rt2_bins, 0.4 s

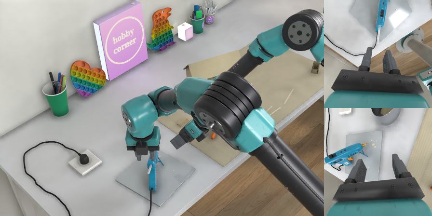R 708 70 80, 55 44 -71, 30 -90 -32, 67. L 653 280 211, 9 -11 -99, -79 -62 0, 30. Camera -161 956 1278, 56 -52 -65, -73 -68 -8

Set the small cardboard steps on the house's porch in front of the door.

0 149 105 127 110 136 113 74 126 131 135 128 128 128 173
